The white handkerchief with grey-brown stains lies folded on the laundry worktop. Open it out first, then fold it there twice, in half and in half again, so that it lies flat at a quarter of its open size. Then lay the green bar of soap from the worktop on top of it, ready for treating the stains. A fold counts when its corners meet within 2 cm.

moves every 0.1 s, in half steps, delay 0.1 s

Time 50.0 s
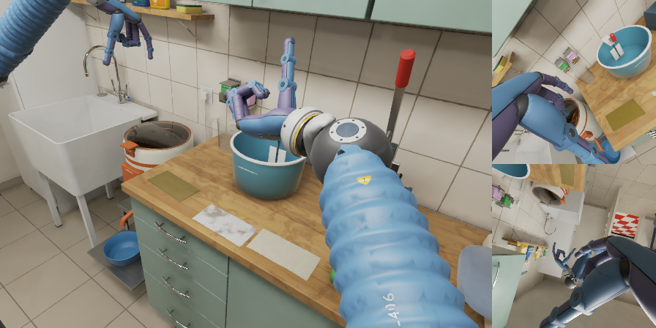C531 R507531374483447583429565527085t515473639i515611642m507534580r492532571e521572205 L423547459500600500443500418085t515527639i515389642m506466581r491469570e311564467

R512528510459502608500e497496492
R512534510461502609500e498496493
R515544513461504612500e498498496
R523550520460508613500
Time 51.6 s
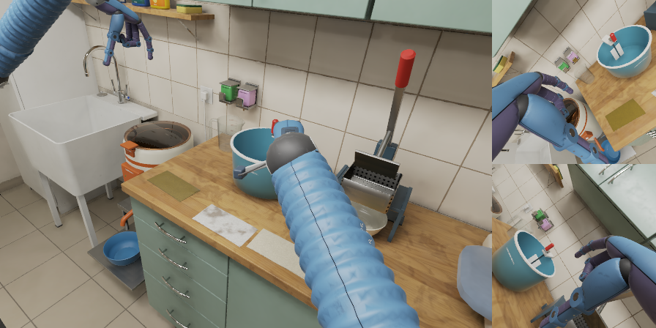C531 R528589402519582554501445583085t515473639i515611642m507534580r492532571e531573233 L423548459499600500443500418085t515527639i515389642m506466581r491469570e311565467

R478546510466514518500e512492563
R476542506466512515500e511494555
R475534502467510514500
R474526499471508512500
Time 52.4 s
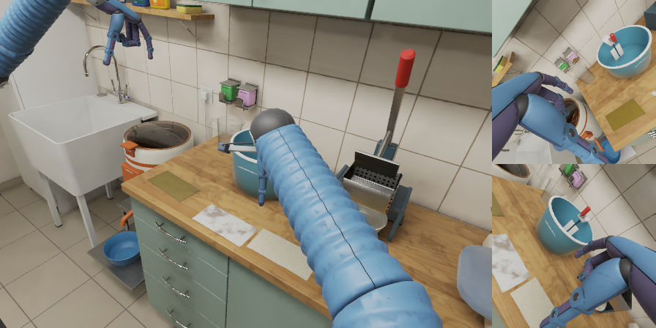C531 R519607402503600509523491597085t515473639i515611642m507534580r492532571e535570254 L423547459500600500443500418085t515527639i515389642m506466581r491469570e311564467

R481508494483504504500e501488533
R485504495486504504500
R488504495489502504500
R491502495493500502500
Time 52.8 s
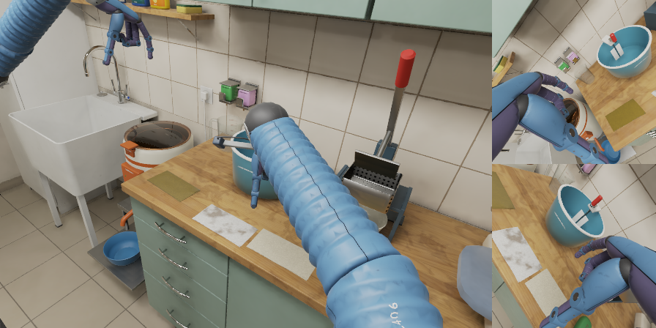C531 R516610400499600497527504596085t515473639i515611642m507534580r492532571e535568259 L423547459500600500443500418085t515527639i515389642m506466581r491469570e311564467

R493498499497500500500
hold
hold
hold
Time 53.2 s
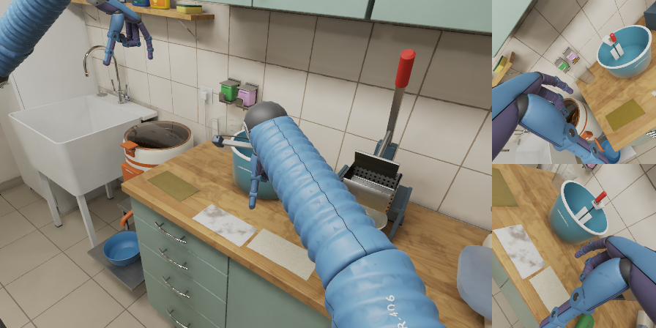C531 R515610400498600493527507596085t515473639i515611642m507534580r492532571e535568260 L423547459500600500443500418085t515527639i515389642m506466581r491469570e311564467

hold
R496496499
R494492498
R494492498
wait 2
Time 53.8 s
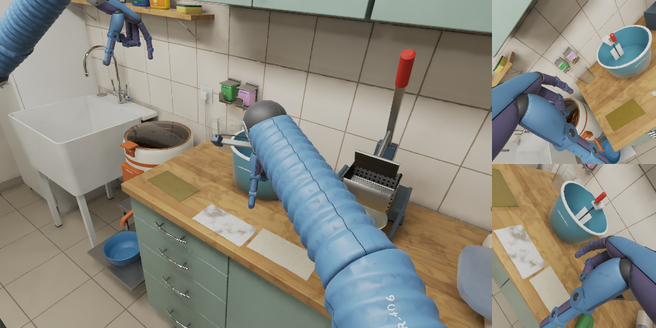C531 R514610400498600493527507596085t515473639i515611642m507534580r492532571e535568260 L423547459500600500443500418085t515527639i515389642m506466581r491469570e311564467

R495504503t500501500i500499500e502502504 L510520495500502500500t500499500i500501500e492496501
R493512508t500504502i500495500 L523548488500506500500t500496502i500505500e479484500
R492520512498500499500t500507503i500492500 L534572485499510502500t500493502i500508500e487490499
R491524513t500510502i500491500 L544584483497510500500t500490502i500510500e506520502
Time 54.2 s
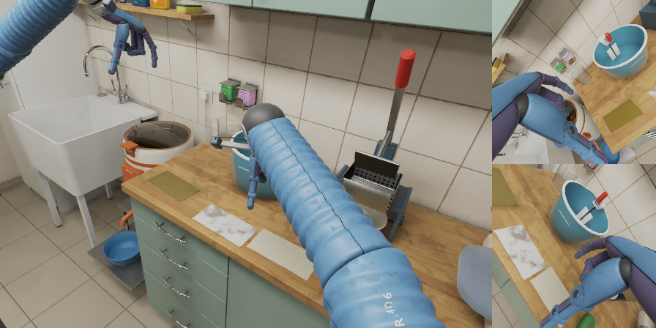C531 R514612401498600493527507596080t515475640i515607642m507534580r492532571e535568261 L426555457499600500440499420080t515525640i515393642m506466581r491469570e309562467

R491528513t500510501i500490500 L548594481497510500500t500489501i500510500
R493524515t500508502i500490500 L550592479498512499500t500491503i500510500
R491530513t500510500i500490500 L548596478498512499500t500489501i500510500
R490528512t500509500i500490500 L547594480499510502500t500489499i500510500
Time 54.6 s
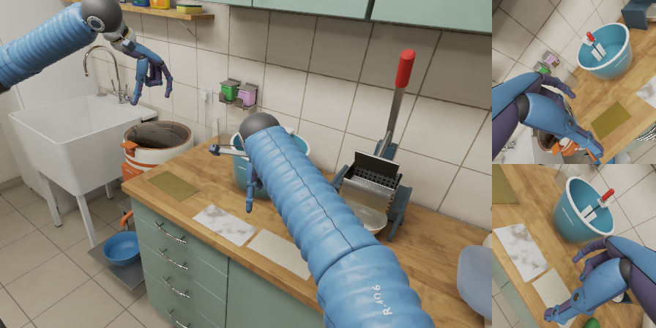C531 R513619404498600493527507596062t515488643i515594642m507534580r492532571e535570264 L438575453498600499434498425060t515511644i515406642m506466581r491469570e312569467

R490526512t500509500i500489500 L547592480499510502500t500491498i500511500e530550497
R491526513t500506500i500489500 L547594480497512500500i500511500e532550493
R491526513t500506498i500489500 L548594481498512499500i500511500e533552492
R491526513t500506499i500490500 L548594481500512500500t500495499i500510500e540570487
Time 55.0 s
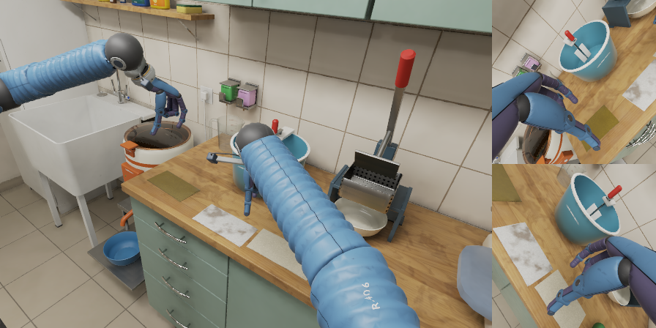C531 R511625407498600493527507596045t515497643i515580642m507534580r492532571e535573267 L448596449496600497428495431044t515502643i515420642m506466581r491469570e318580466

R491528513t500506501i500495500 L547594480500510500500t500494501i500505500
R490526515500500500500t500508501i500495500 L548594478497510500500t499492501i500505500
R490526515t500510501 L548592481497510500500t500490501
R491526513t499503500i500499500 L548592481500510500500t500499500i500502500
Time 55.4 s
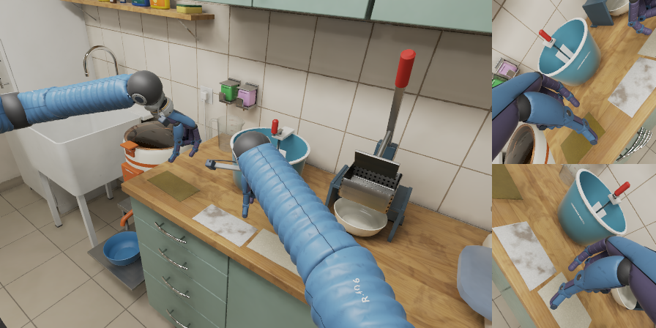C531 R510632410498600493527508596034t516504643i515571642m507535580r492532571e535575271 L460617445495600496423494437032t515495644i515429642m506465580r491469570e326593463

R491528513t499503501i500495499m500499498r500500498 L547592480500512500500t499497501i500505499m500501497r500499498e537548482
R490534515t499501500i500499500m500499500r499500500 L545594481498512499500t499497500i500501500m500501500r500500501e535546480
R487554524t499505500 L545594488i500499500r500500501e535548478
R487570531t499504500r500500501 L542594494500502500500t500496500e534548476
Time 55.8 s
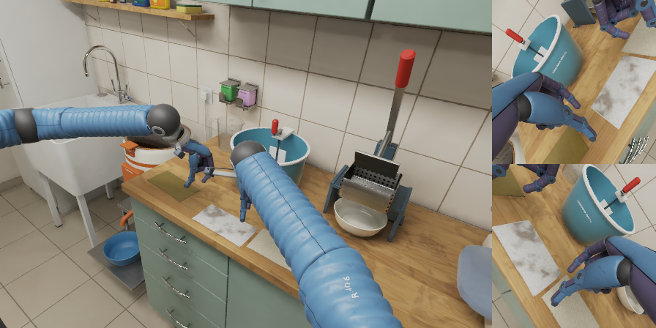C531 R509640413498600493527508596030t516507644i515568642m507535580r491532570e535578274 L470638441494600496418493443027t515491644i515432642m506465580r491469570e334603459

R486568528t499505500i500501500 L533578499t499498500i500501500e528540480
R490552521t499502500i500498499m500499500r500500499 L521556500t499497500i500504499m501501497r500500497e519532485
R492526509t499504501i500496499m500499497r500500497 L508524499i500499500m500501500r501500500e511518491
R494506500t499503500i500501500m500499500r500499500 L500506497t499496501i500502500m500501500r500500499e507508495
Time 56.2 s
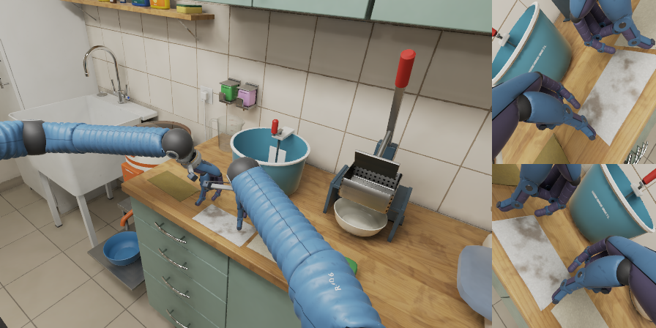C531 R507653419498600492527508596026t516511644i515568642m506536580r491532570e534584281 L477653441493600496418492444025t516489644i515433641m506464579r491469569e339611455

Rt499504500i500499500m500499500r500500501 Lt499498500i500498501m500501501r500500501
Rt499501500i500503501m500499501
Lr500500501
Li500499500
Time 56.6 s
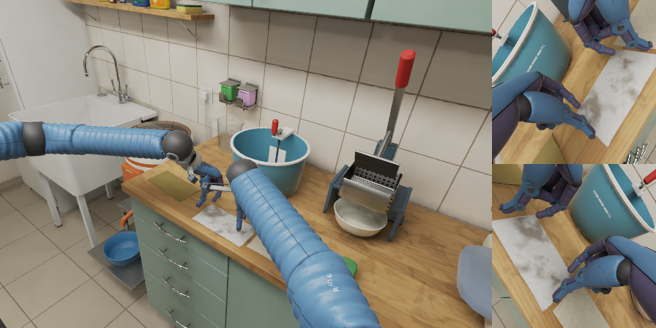C531 R507654419498600493527507596025t516512644i515568642m506536580r491531570e534585281 L477653441494600496418493444025t516488644i515431642m506464580r491469570e340611455

R499496502 L497494500
R499496502 L494492500
hold
hold
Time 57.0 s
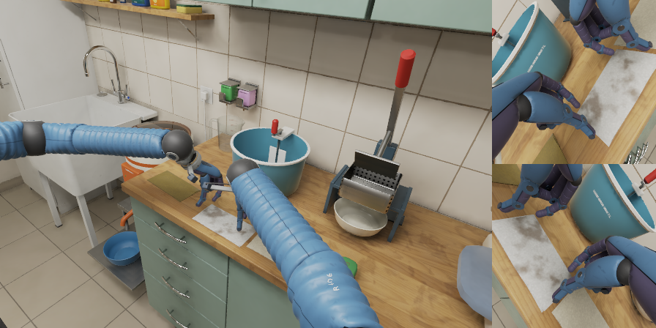C531 R507654419498600493527508596026t516512645i515569642m506536580r491532570e533585281 L477653441494600496418493444025t516488644i515431642m506464580r491469570e339611455

hold
R500506497t499497499i500504500 L501508498t499503500i500496500
R503518497t499496499i500505500 L504522498t499504500i500495500
R504530498 L504534498498502499500
